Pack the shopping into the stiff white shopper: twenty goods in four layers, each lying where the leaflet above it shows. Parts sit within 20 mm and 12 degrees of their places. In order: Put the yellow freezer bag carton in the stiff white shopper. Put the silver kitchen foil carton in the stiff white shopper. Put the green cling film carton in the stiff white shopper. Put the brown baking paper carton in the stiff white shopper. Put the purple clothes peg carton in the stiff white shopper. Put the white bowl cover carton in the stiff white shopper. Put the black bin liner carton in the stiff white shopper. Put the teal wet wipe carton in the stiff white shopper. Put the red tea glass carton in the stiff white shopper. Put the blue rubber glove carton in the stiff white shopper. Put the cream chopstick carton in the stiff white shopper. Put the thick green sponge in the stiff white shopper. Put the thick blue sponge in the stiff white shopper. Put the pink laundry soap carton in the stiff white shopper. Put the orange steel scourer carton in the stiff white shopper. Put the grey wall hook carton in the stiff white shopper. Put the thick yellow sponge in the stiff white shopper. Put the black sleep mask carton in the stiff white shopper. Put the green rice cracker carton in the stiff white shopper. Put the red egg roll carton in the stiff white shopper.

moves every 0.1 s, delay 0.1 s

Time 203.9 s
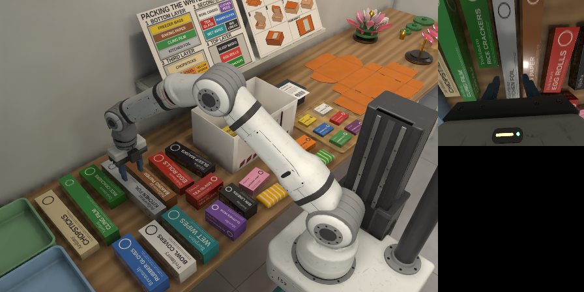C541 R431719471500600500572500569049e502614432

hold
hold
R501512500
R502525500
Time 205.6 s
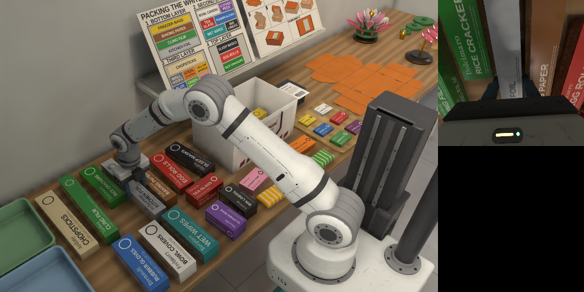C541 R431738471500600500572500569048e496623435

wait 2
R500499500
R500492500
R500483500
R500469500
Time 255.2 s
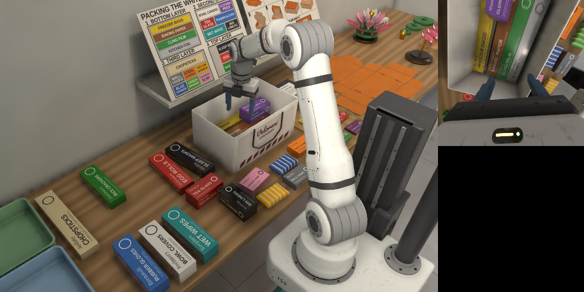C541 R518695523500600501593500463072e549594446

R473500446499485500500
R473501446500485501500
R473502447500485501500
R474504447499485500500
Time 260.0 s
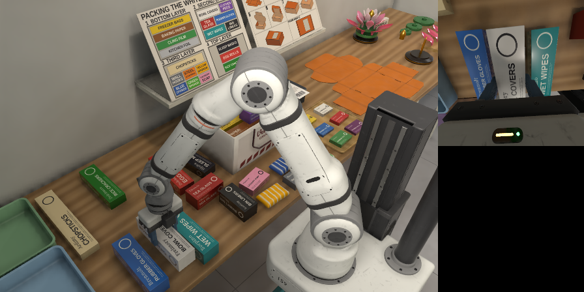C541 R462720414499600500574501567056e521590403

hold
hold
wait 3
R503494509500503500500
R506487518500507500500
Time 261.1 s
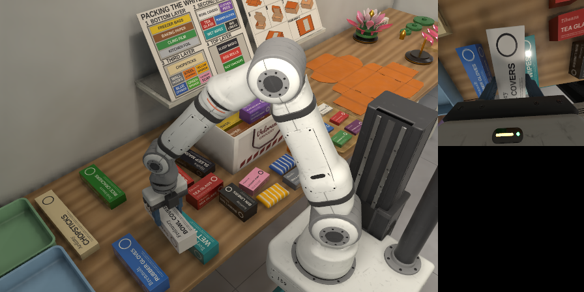C541 R466711425499600500583501556056e529586406

R518473551500519499500
R518475552501519499500
R518477553501519500500
R518479553501519500500
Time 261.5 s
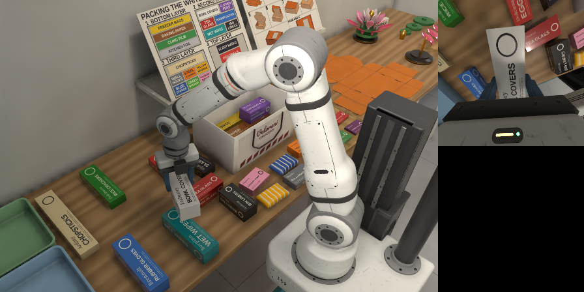C541 R474699448500600499596500529056e539584413

R518481554500520500500
R519483555500520499500
R519486556501519499500
R519488556501519499500
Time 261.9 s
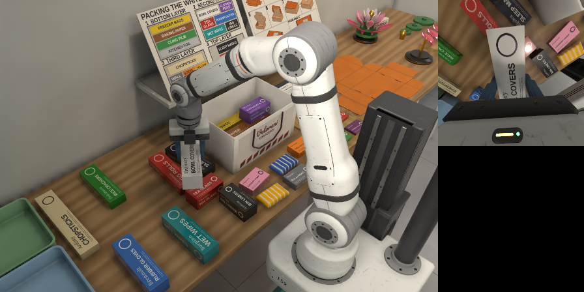C541 R482691469499600499600501502056e542584419

R519490556501519500500
R520492557500519500500
R519495557500519500500
R519497557501519499500
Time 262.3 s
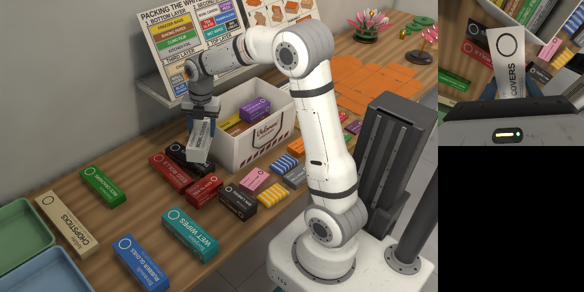C541 R489688489499600499598500479056e542586427

R519499557501519499500
R520499557501518500500
R520500557500518500500
R520500557500518500500
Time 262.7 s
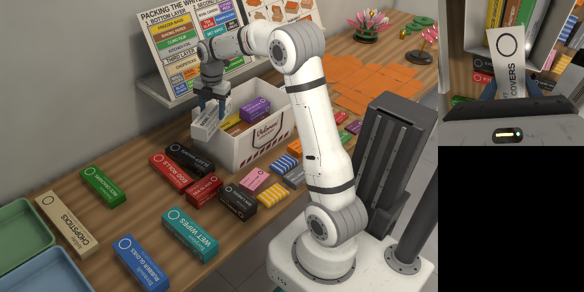C541 R497687512500600500589500454056e542592440

R519501557501519500500
R518500554501518500500
R515500543501514500500
R510500530501510500500
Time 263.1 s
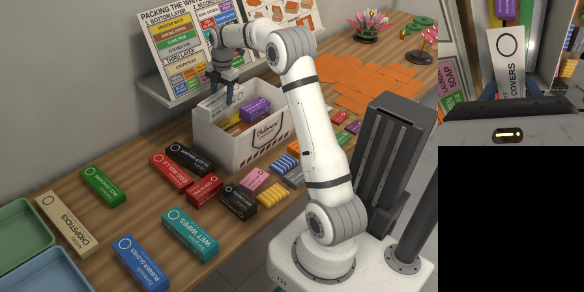C541 R505687535500600499574500433056e542602454

R505500516
R502499507500502500500
hold
R500499500
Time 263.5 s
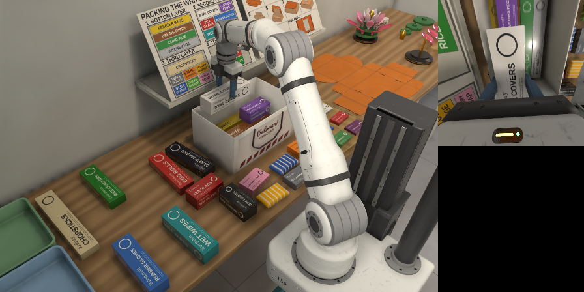C541 R508687543500600500568500427056e542606460

hold
hold
R499510499
R499522498
R499538498
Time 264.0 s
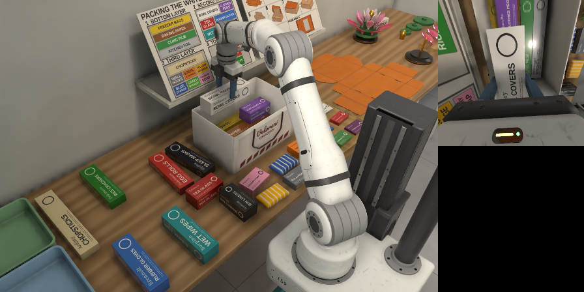C541 R508690543499600500568500426056e542607460

R499548499
R500553499
R500550499
R500543499
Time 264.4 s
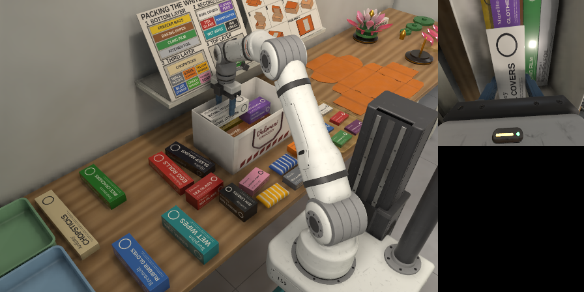C541 R507709543500600499568500426056e540611464

R500536499
R500527500
R500518500
R500510500
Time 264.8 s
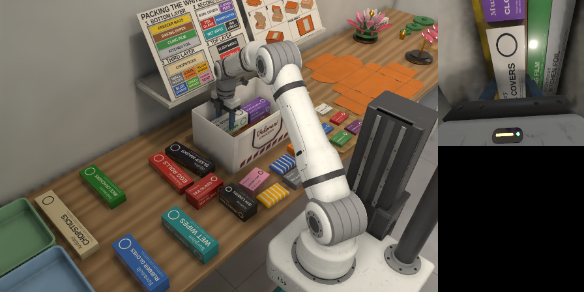C541 R507722543500600499568500426056e539617468

R500505499
hold
hold
R500502500500501499514
R500502500500500499510
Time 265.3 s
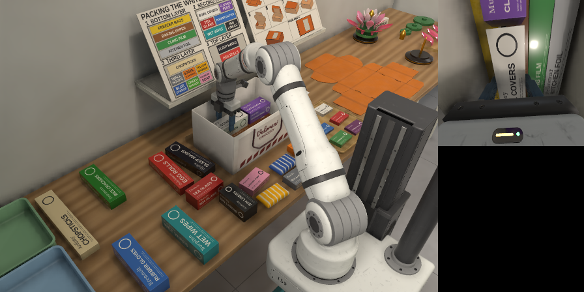C541 R507724543499600500568500426056e538618469

R500502500500500500500
hold
R500494500
R500485500
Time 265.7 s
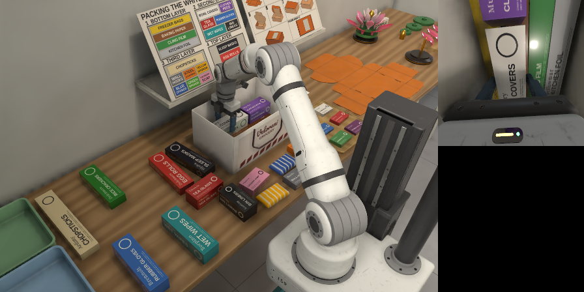C541 R507724543499600500568500426066e538618469

R501473499
R503461497
R505453492500499500500
R507448484500496500500
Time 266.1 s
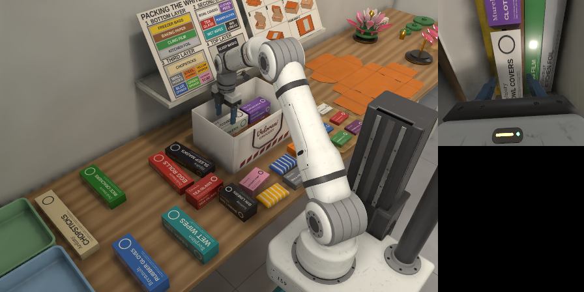C541 R508713542499600500568501426066e540614466

R508453474500491500505
R507465464499485500500
R505480458499482499500
R504491456500480499500
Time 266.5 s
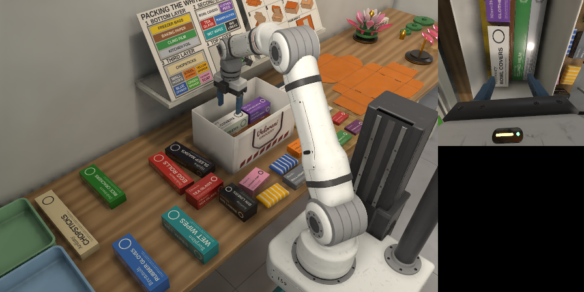C541 R511696531499600500578501437071e544601454

R503497456500479500500
R503499456499479500500
R503500457499480500500
R503500457499480500500
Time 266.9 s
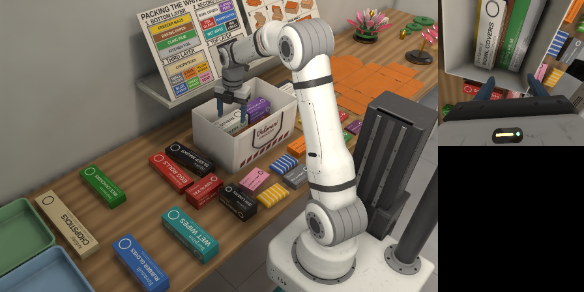C541 R512695513500600500592500462071e547592441

R503501458500479500500
R503503459500479500500
R503506460500480500500
R502508461499480500500
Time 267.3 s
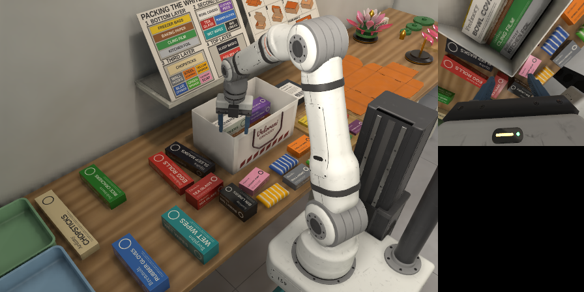C541 R513696496500600501600500490071e550586430

R502511462499480500500
R502514464499479500500
R503517465500479500500
R503519467500480500500
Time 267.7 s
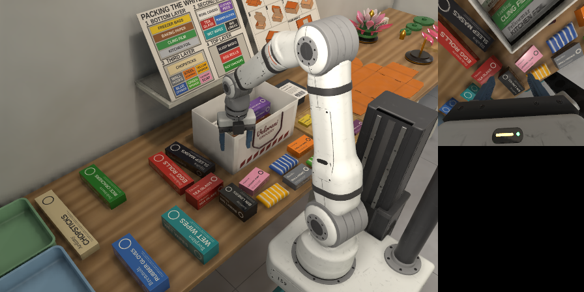C541 R514701481500600500598500519071e552583422

R502521468500480500500
R502524469499480500500
R502527471499479500500
R502530473500480500500
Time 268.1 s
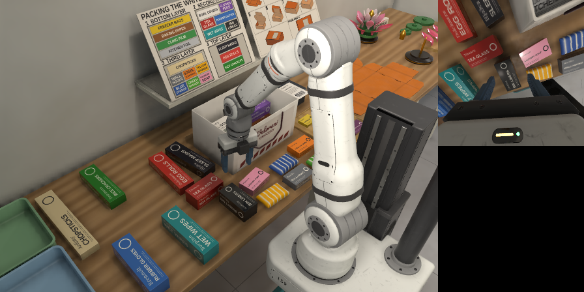C541 R515710469500600500589500546071e552582419

R502527477500482500500
R501521482500487500500
R501513489500492500500
R500507495500496500500
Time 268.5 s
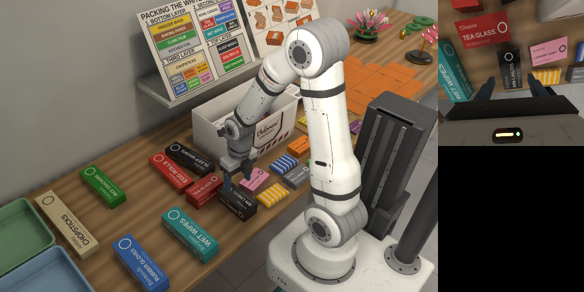C541 R516720460500600500577500564071e548583421

hold
hold
R500500500
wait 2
R501508500
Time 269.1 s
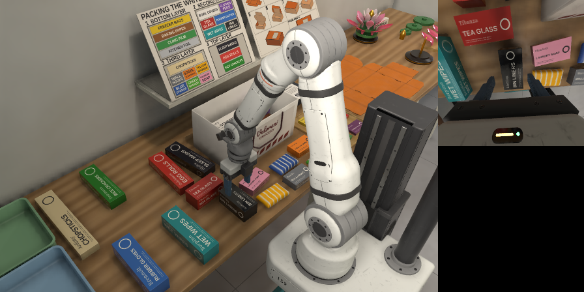C541 R516721459500600500575500566071e547584422

R501517501
R501527502
R500530502
R501527501
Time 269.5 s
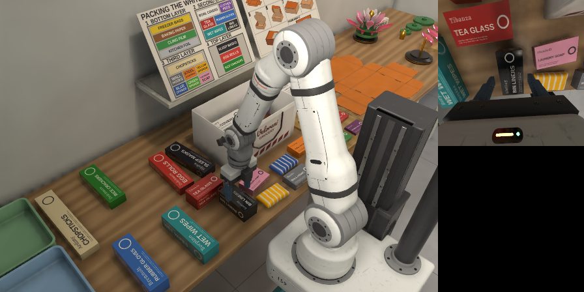C541 R516729460500600500575500566071e543586427

R500519500
R500510500
hold
hold
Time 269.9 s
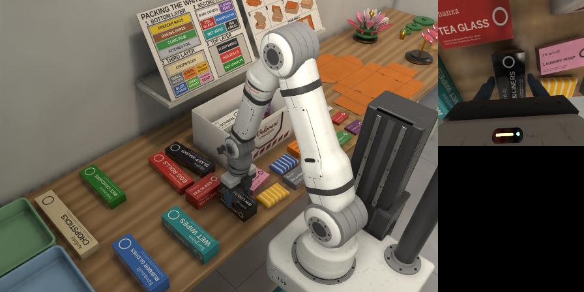C541 R516736460500600500575500566071e538591433

R500499500500499500480
hold
R500500500
hold
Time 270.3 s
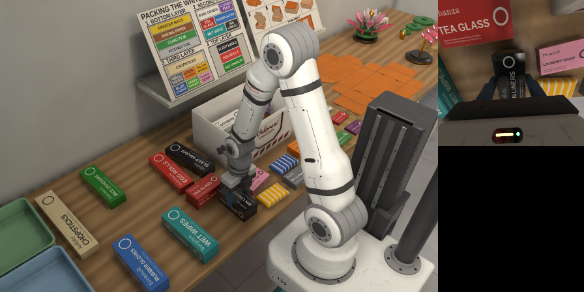C541 R516736460500600500575500567060e538591434

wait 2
R500499500500500500492
R500492500
R500482500
R500469500
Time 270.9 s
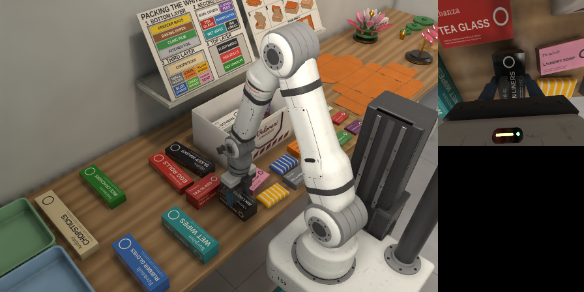C541 R516735460500600500575500567058e538590433

R500460500
R500463500
R500473500
R500487500
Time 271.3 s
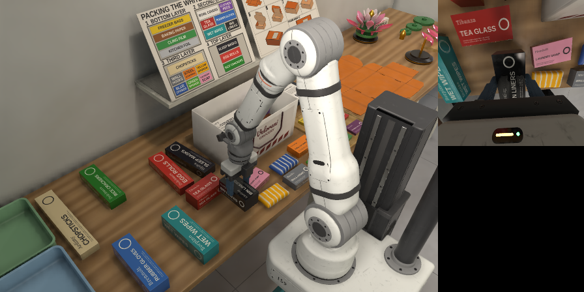C541 R516720460500600500575500567058e548583420

R500495500
hold
R500499500
hold
R501494502500502500500
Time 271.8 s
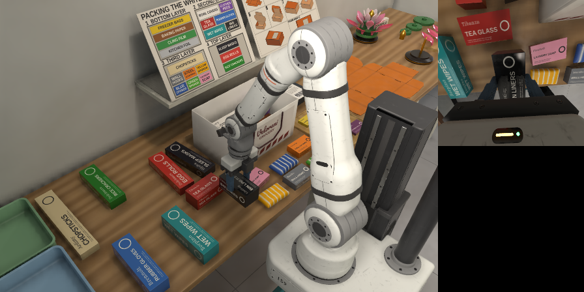C541 R516718460500600500575500567058e549582419

R502485506500506500500
R504472513500510500500
R506459520500515500500
R508453526500519500500
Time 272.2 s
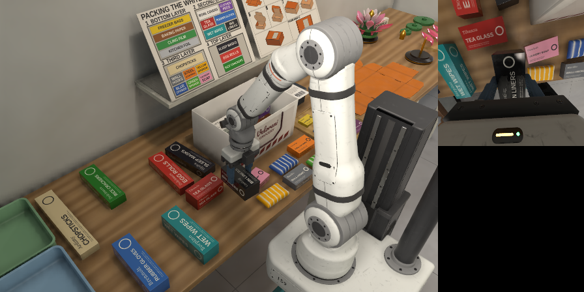C541 R517710463500600500581500559058e552581417

R509453529500521500500
R510457532500521500500
R511461535500520500500
R513466537501520499500
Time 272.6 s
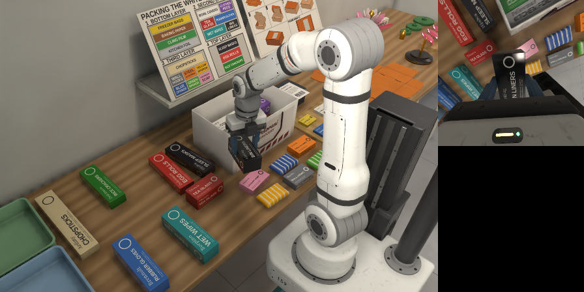C541 R521692475499600499594501533058e560579411

R513471539501521499500
R514476541500521500500
R514481544500521500500
R516486547500521500500
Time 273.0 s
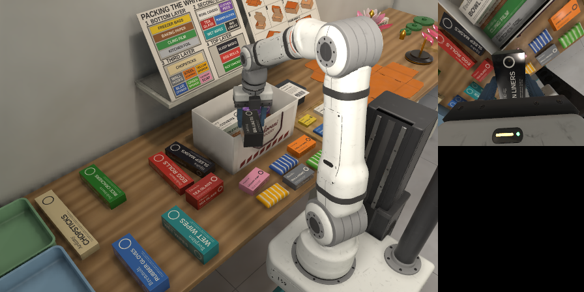C541 R527681491499600499600501505058e560580415

R516490548500520499500
R517495550500520500500
R518499553501521500500
R518504555501521500500
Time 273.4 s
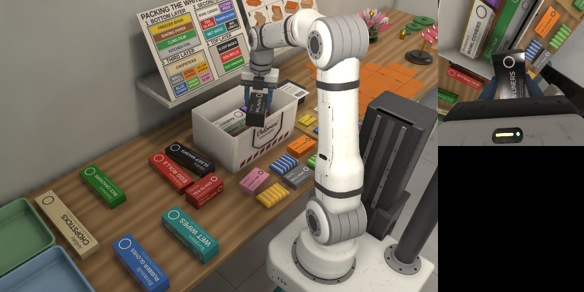C541 R534677511499600499597500476058e559583427

R519508556501520499500
R519511556500519499500
R519512556500519500500
R519512556501519500500
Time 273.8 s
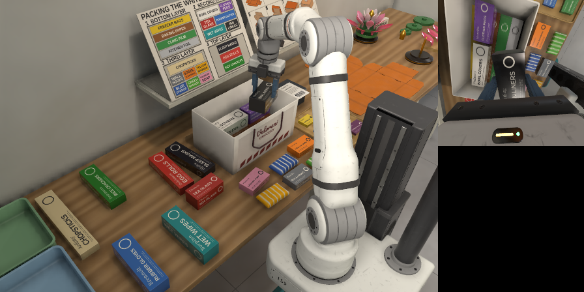C541 R541680533500600499587499450058e559591445

R518512556501519500500
R516511548501517500500
R512509537501513500500
R507504522501508500500
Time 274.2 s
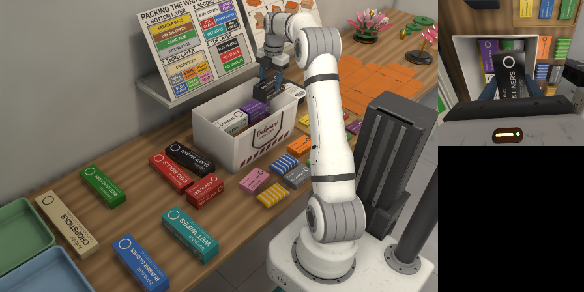C541 R549685554499600499572500430058e560605463

R503501511
R501500504
R500499501
R500499500500501500500
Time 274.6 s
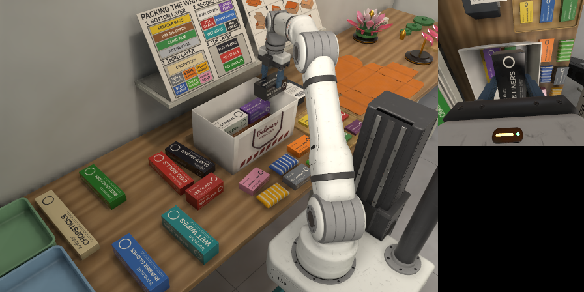C541 R550686559499600500568500427058e561610468

hold
hold
R499508499
R499520499
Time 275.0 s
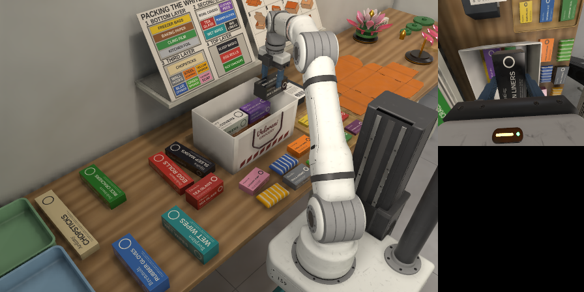C541 R550686559499600500567500426058e561610468

R499536499
R500545499
R500548498
R500545499
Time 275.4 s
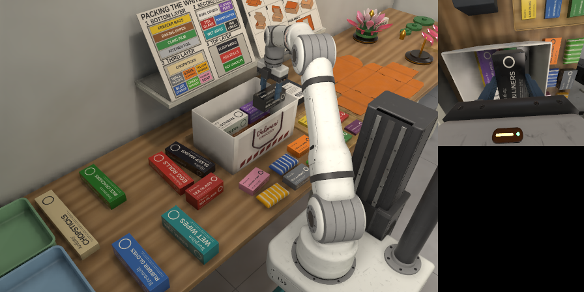C541 R550702559499600500567500426058e560613471

R499537500
R498529502
R492516508
R486506515
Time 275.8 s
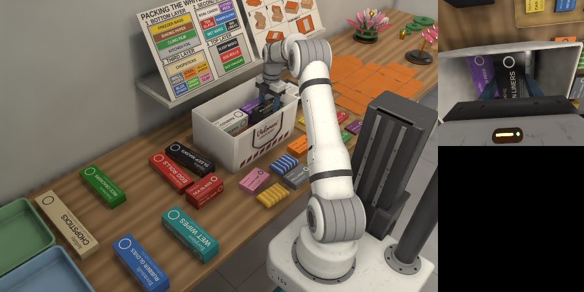C541 R549716559499600500567500426058e560618475

R483500518
R485500516
R490500511
R496499504
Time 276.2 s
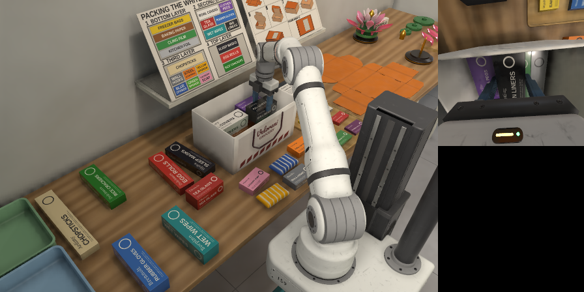C541 R543717566500600500567500426058e557625479

R506498493500500499500
R516498482499500498500
R526502471496500496500
R530506467494500495500
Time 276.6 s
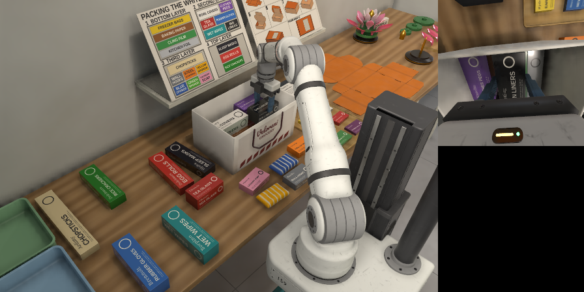C541 R547717562501600499567498426058e557623478

R523511475494500495500
R512513486
R504512495
R501506498
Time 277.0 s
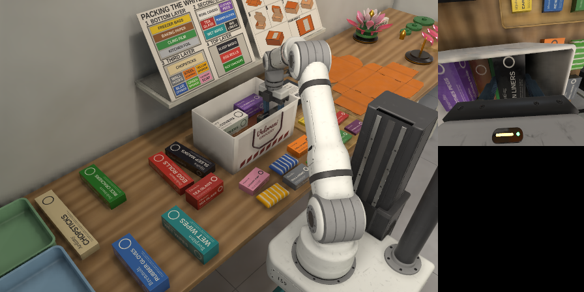C541 R555722553506600492567490427058e560620476

R500502500
hold
hold
R500503500499500499514
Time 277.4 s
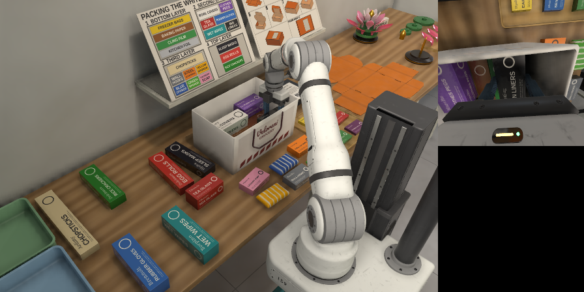C541 R555722553506600493567490427058e560620476

R500503500499500499512
hold
hold
R500494499
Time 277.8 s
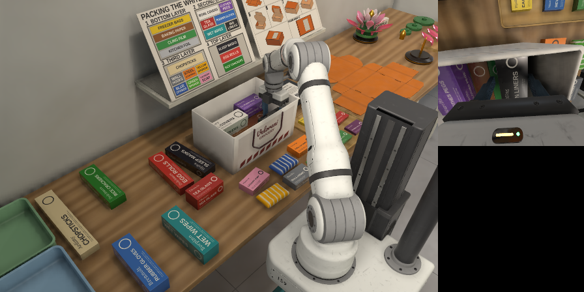C541 R555723553507599492567489427070e560621477

R500486500
R498473501
R496460503
R492452500500498500500
